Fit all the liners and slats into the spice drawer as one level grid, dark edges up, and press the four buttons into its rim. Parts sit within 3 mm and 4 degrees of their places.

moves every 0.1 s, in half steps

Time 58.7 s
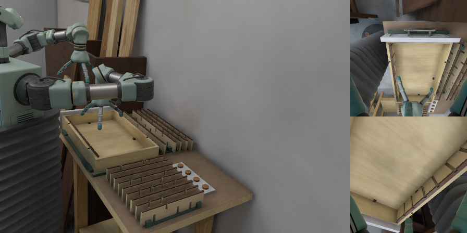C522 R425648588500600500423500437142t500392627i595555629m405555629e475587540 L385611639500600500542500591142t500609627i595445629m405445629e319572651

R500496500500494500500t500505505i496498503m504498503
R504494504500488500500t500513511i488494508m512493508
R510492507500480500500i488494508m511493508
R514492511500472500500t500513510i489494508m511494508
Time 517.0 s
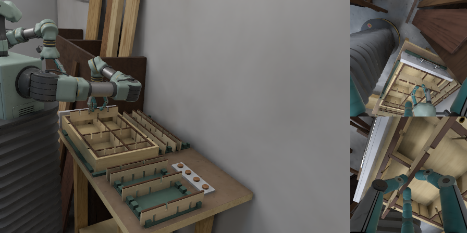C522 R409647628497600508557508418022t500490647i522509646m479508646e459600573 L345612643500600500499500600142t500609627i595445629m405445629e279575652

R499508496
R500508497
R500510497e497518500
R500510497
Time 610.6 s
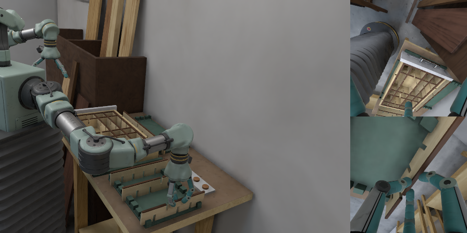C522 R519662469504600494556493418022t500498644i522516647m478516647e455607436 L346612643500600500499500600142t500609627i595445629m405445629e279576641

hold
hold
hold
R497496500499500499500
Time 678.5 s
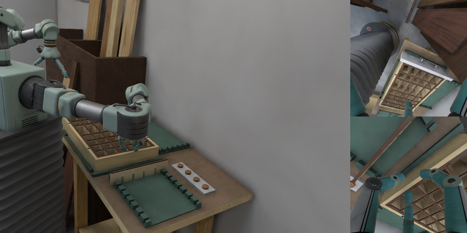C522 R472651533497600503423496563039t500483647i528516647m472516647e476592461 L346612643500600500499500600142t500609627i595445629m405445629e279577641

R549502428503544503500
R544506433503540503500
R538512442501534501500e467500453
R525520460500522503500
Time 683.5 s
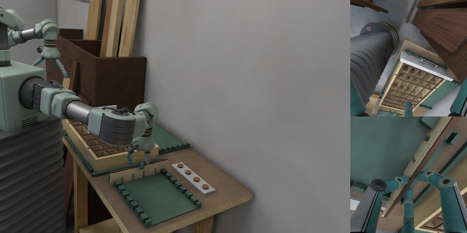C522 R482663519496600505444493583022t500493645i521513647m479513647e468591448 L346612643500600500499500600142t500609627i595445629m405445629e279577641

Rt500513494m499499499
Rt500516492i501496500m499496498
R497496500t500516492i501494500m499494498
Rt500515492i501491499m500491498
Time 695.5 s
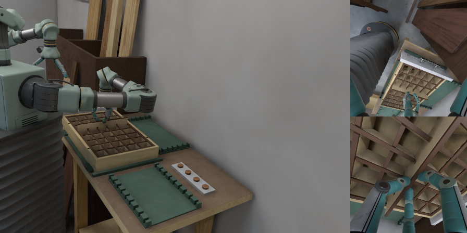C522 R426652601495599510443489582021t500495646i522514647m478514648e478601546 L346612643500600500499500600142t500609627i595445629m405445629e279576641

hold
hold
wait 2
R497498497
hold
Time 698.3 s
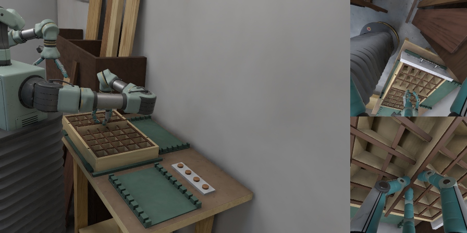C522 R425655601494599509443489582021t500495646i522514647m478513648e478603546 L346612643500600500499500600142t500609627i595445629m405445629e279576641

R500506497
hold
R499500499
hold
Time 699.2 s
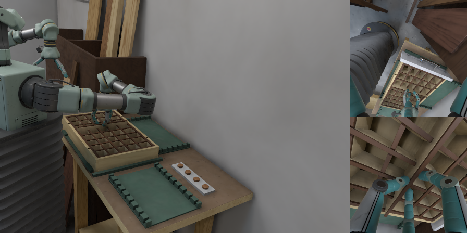C522 R425656601494599509443489582030t500491645i526516647m474515648e478604546 L346612643500600500499500600142t500609627i595445629m405445629e279576641

Rt500489500i507504500m493504500
Rt500494501i501500500m500500499
Rt500498502i498498500m502498500
hold
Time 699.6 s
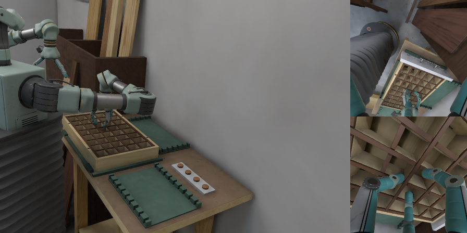C522 R425656601494599509443489582043t500482646i530518647m470518647e478604546 L346612643500600500499500600142t500609627i595445629m405445629e279576641

Rt500501501i497498500m502498500
hold
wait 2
R501484496t500488500i497498500m503498500
R506470494499498499500
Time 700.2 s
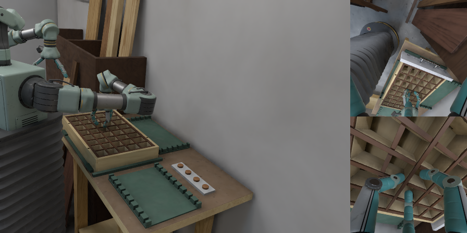C522 R425656601494599509443489582039t500481647i527516647m472516647e478604546 L346612643500600500499500600142t500609627i595445629m405445629e279576641

R520452489497494497500
R535446482496490499500m501500500
R561458467497486497500
R582476455497480497500
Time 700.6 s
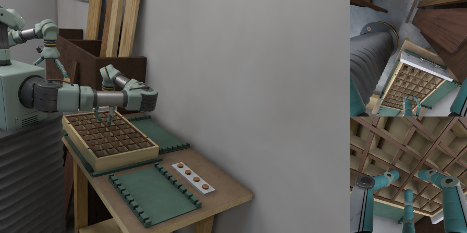C522 R431648598495600507439491579042t500471647i525514646m475515647e480598542 L346612643500600500499500600142t500609627i595445629m405445629e279576641

R596492446499478496500
R599496446497476497500
R597498447499476496500
R596498449497476497500
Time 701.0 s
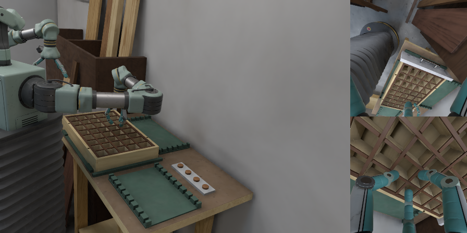C522 R447648589496600505429493570042t500471647i525514646m475515647e486595526 L346612643500600500499500600142t500609627i595445629m405445629e279576641

R599498449499476496500
R602496446497476497500
R603496445499476496500
R602496446497476497500
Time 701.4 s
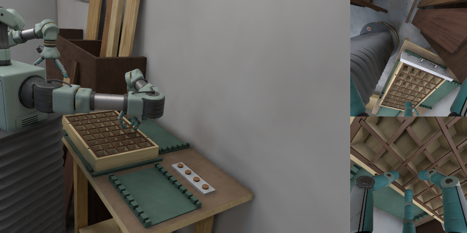C522 R464648581497600504420495559042t500471647i525514646m475515647e488593511 L346612643500600500499500600142t500609627i595445629m405445629e279576641

R602496449499476496500
R603496450497474497500
R606496450499474496500
R607496449497476497500
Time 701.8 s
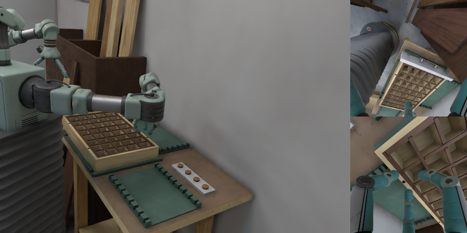C522 R482647572498600502412497547042t500471647i525514646m475515647e488592500 L346612643500600500499500600142t500609627i595445629m405445629e279576641

R606496447499476496500
R602496446497476497500
R599496446499476496500
R596498446497476497500
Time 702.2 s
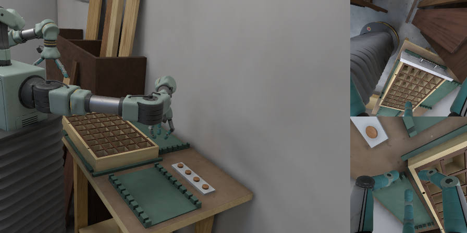C522 R498647564498600501407498536042t500471647i525514646m475515647e487591493 L346612643500600500499500600142t500609627i595445629m405445629e279576641

R592512442497478497500
R588526440497480497500
R580542439500486497500
R571554443500488497500
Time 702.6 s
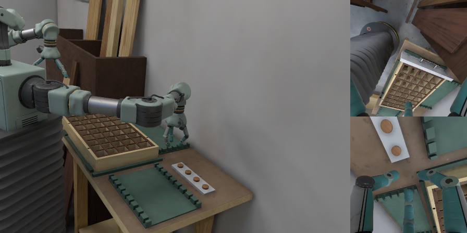C522 R516651553499600500403499523042t500471647i525514646m475515647e487592489 L346612643500600500499500600142t500609627i595445629m405445629e279576641

R555564450
R538570465500494500500
R523562480
R511548494e503506514
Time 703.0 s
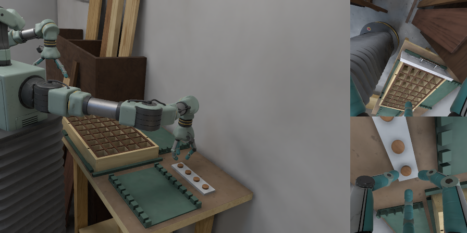C522 R524663546499600500402499519042t500471647i525514646m475515647e486595487 L346612643500600500499500600142t500609627i595445629m405445629e279576641

R503526500
R499510501
hold
hold
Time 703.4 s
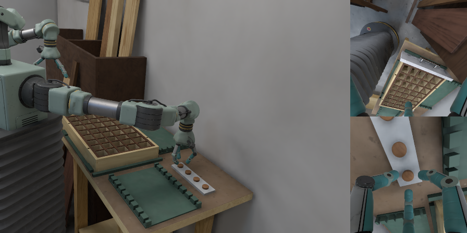C522 R525667546499600500402499519042t500471647i525514646m475515647e486595488 L346612643500600500499500600142t500609627i595445629m405445629e279576641

hold
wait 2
R497494500
hold
R496494501
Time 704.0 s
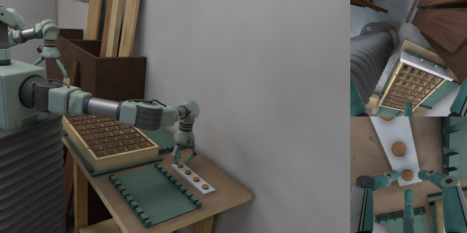C522 R525667546499600500402499519042t500471647i525514646m475515647e486595488 L346612643500600500499500600142t500609627i595445629m405445629e279576641

hold
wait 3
R497498497
hold
R497502497
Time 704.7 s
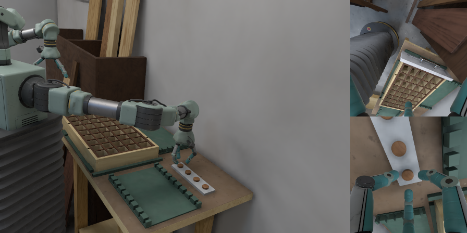C522 R525667546499600500402499519042t500471647i525514646m475515647e486595488 L346612643500600500499500600142t500609627i595445629m405445629e279576641

R497504500
R497508500
R497508503500500497500
R497510503
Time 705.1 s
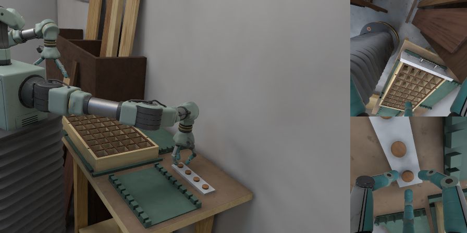C522 R525668547500600500402500519042t500471647i525514646m475515647e486596489 L346612643500600500499500600142t500609627i595445629m405445629e279576641

R497510503
R499510499
R499510499
R499508499
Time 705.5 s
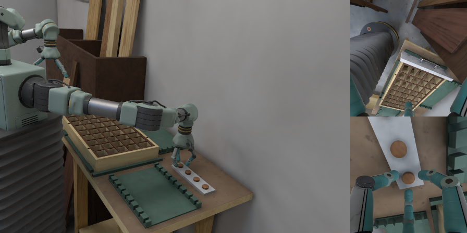C522 R525670547500600500402500519042t500471647i525514646m475515647e486596489 L346612643500600500499500600142t500609627i595445629m405445629e279576641

R497508500
R497506500
R496504499
hold
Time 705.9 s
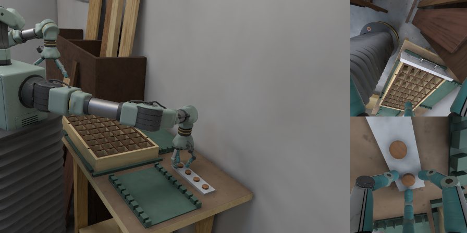C522 R525672547500600500402500519042t500471647i525514646m475515647e487597490 L346612643500600500499500600142t500609627i595445629m405445629e279576641

hold
hold
Rt500504500i497498500m504497500
Rt500505500i496498500m505497500
Rt500505500i496498500m505497500
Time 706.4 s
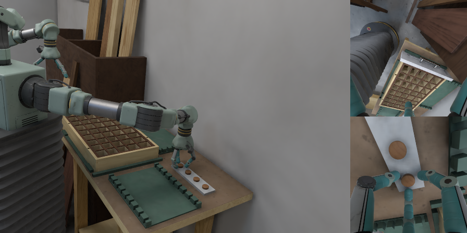C522 R525673547500600500402500519036t500474647i523513647m477513647e487597489 L346612643500600500499500600142t500609627i595445629m405445629e279576641

Rt500505500i496498500m505497500
Rt500505500i496497500m505497500
Rt500505500i496497500m505497500
Rt500503500i496497500m503498499
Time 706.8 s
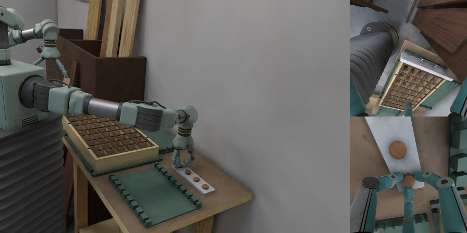C522 R525673547500600500402500519026t500479647i518510647m482510647e487597489 L346612643500600500499500600142t500609627i595445629m405445629e279576641

Rt500500499i496498500m501500499
Rt500505498i496498498m507496497
Rt500512495i488493494m515491493
Rt500514494i485492491m518489490
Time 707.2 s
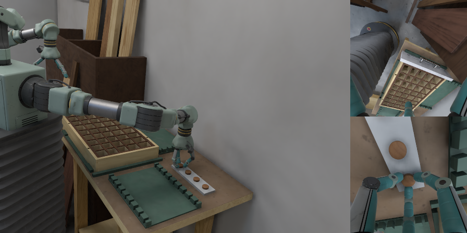C522 R525673547500600500402500519024t500480647i517510647m483510647e487597489 L346612643500600500499500600142t500609627i595445629m405445629e279576641

Rm517490491
hold
hold
R497494500m516489491
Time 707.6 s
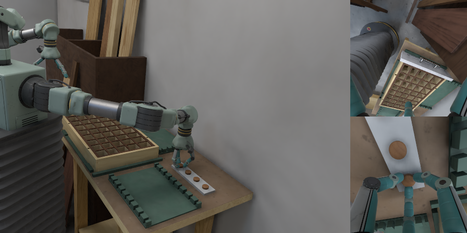C522 R525673547500600500402500519022t500481646i516509646m483510647e487597489 L346612643500600500499500600142t500609627i595445629m405445629e279576641

R497492500
R499488499
R499486499
R499482499
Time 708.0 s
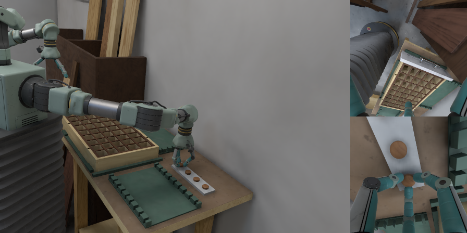C522 R525671547500600500402500519022t500481646i516509646m483510647e487597489 L346612643500600500499500600142t500609627i595445629m405445629e279576641

R497482500
R497480500
R496480499
R497478497
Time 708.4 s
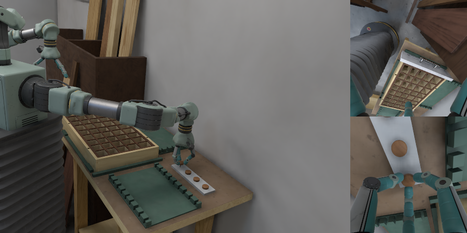C522 R525669547500600500402500519022t500481646i516509646m483510647e486596489 L346612643500600500499500600142t500609627i595445629m405445629e279576641

R499480499
R499480499
R499480499
R497480500
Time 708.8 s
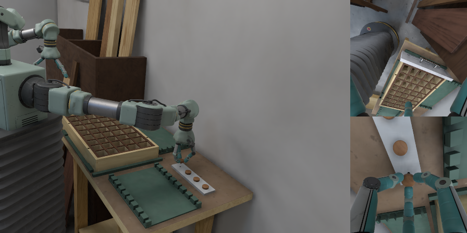C522 R525666547500600500402500519022t500481646i516509646m483510647e486595489 L346612643500600500499500600142t500609627i595445629m405445629e279576641

R497482500
R496486501
R496488499
hold
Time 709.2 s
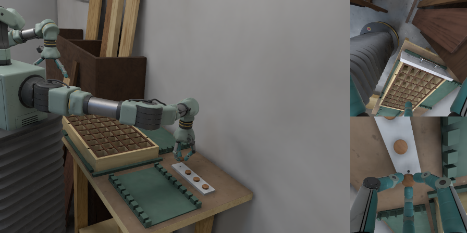C522 R525664547500600500402500519022t500481646i516509646m483510647e486595488 L346612643500600500499500600142t500609627i595445629m405445629e279576641

hold
hold
R497484500
R496468501
R494444503
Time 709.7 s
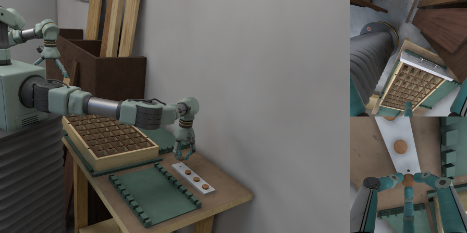C522 R525662547500600500402500519022t500481646i516509646m483510647e486594488 L346612643500600500499500600142t500609627i595445629m405445629e279576641

R492426506
R476422518
R456426535m516488491
R436440552
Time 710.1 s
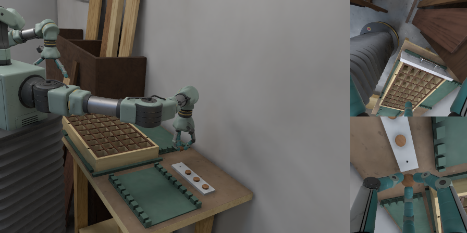C522 R522650550501600500402500519022t500481646i516509646m483510647e486592488 L346612643500600500499500600142t500609627i595445629m405445629e279576641

R424450562
R418462571
R421474577
R422484581e504488566
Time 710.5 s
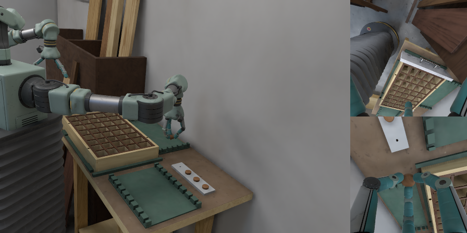C522 R510644562501600500402501519022t500481646i516509646m483509647e487590494 L346612643500600500499500600142t500609627i595445629m405445629e279576641

R424492582
R425496584
R428498584
R428500584
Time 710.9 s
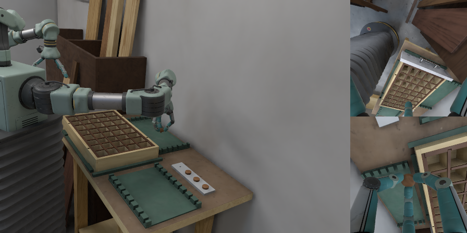C522 R498643576501600500402501519022t500481646i516509646m483509647e488588506 L346612643500600500499500600142t500609627i595445629m405445629e279577641

R425500584
R425498584501500501500
R427496582i487492493
R428496581
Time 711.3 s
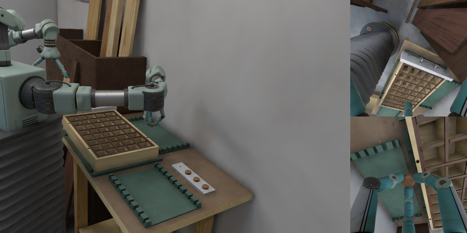C522 R486643591500600500402500519022t500481646i516509646m483509647e487588520 L346612643500600500499500600142t500609627i595445629m405445629e279577641

R428496581
R425498581
R422500581
R424500579
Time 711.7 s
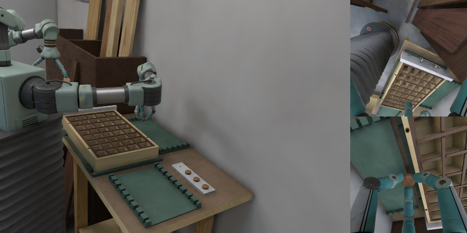C522 R474643605500600500402500519022t500481646i516509646m483509647e483588535 L346612643500600500499500600142t500609627i595445629m405445629e279577641

R424496579
R428494578
R428494578
R429496579
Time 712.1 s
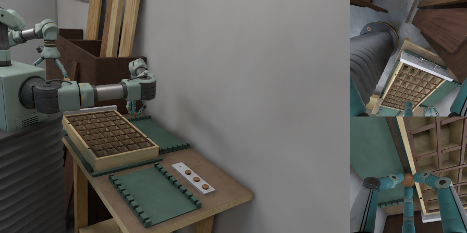C522 R463643617500600500402500519022t500481646i516509646m483509647e476588550 L346612643500600500499500600142t500609627i595445629m405445629e279577641

R428498581
R428498584
R431502581
R437514572
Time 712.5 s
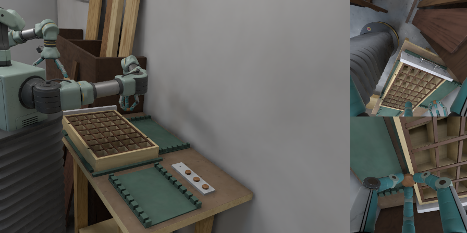C522 R451643631500600500402500519022t500481646i516509646m483509647e466588565 L346612643500600500499500600142t500609627i595445629m405445629e279576641

R446530557
R463538537
R482536518
R493522504
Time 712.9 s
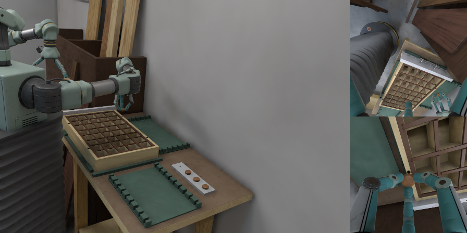C522 R442649642500600500402500519022t500481646i516509646m483509647e458592573 L346612643500600500499500600142t500609627i595445629m405445629e279576641

R499510499
hold
hold
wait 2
R501498496
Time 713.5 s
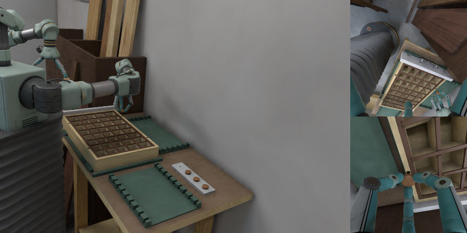C522 R442651642500600500402500519022t500481646i516509646m483509647e458593573 L346612643500600500499500600142t500609627i595445629m405445629e279577641

R503498494
hold
Rt499513494i488492494m516488491
R500498494
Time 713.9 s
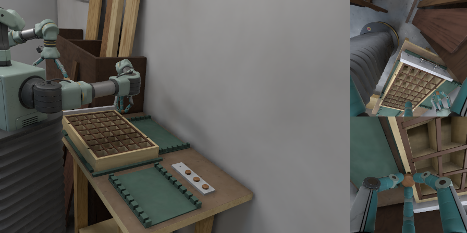C522 R442651642500600500402500519022t500481646i516509646m483509647e459593572 L346612643500600500499500600142t500609627i595445629m405445629e279577641

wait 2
R500498497
hold
R500500497
R499502499
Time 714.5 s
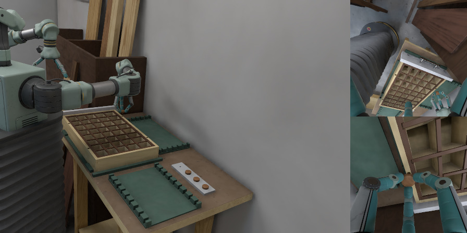C522 R443651641500600500402500519022t500481646i516509646m483509647e459593572 L346612643500600500499500600142t500609627i595445629m405445629e279577641

R499504499
R499506499
R500506497
R500508497
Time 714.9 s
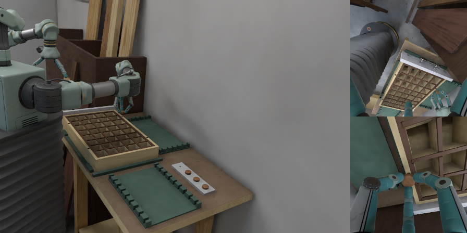C522 R442652642500600500402500519022t500481646i516509646m483509647e459594573 L346612643500600500499500600142t500609627i595445629m405445629e279577641

R500506497
R500506497
R499502499
R499502499
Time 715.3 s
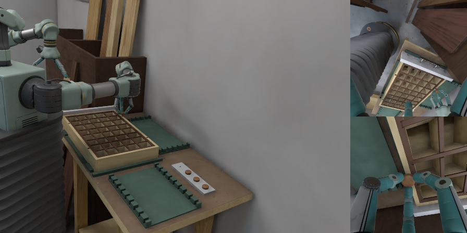C522 R442654642500600500402500519022t500481646i516509646m483509647e459595573 L346612643500600500499500600142t500609627i595445629m405445629e279577641

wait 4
R500498497
hold
R500500497
hold
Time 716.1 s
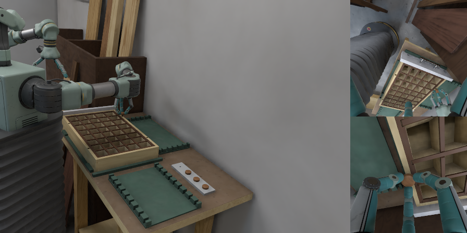C522 R442654642500600500402500519022t500481646i516509646m483509647e458595573 L346612643500600500499500600142t500609627i595445629m405445629e279577641

R499502496
R499502496
R499504496
hold
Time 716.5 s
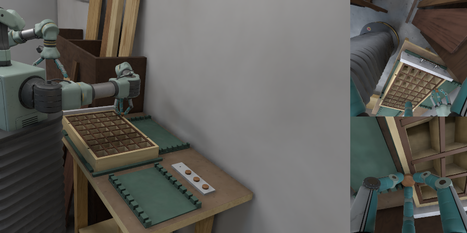C522 R442655642500600500402500519022t500481646i516509646m483509647e458595573 L346612643500600500499500600142t500609627i595445629m405445629e279577641

R501504496
R501504496
R501504496
R501504496
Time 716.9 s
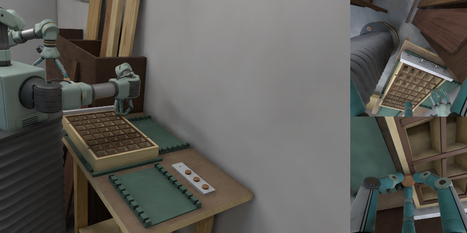C522 R442656642500600500402500519022t500481646i516509646m483509647e459596573 L346612643500600500499500600142t500609627i595445629m405445629e279577641

R501504496
R501504496
R500504497
hold
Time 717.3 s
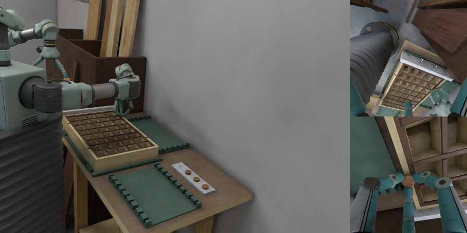C522 R442657642500600500402500519022t500481646i516509646m483509647e459597573 L346612643500600500499500600142t500609627i595445629m405445629e279577641

R500502497t499515493i486492493m518486489
Rt499514493i489493494m516487490
R501500499t499514494
Rt499514494
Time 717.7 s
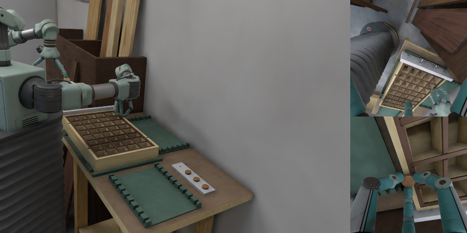C522 R442657642500600500402500519022t500481646i516509646m483509647e458597573 L346612643500600500499500600142t500609627i595445629m405445629e279577641

hold
Rt499514493i487492493m517486490
Rt499516492i485491491m518485488
Rt499518491i483490490m520484487
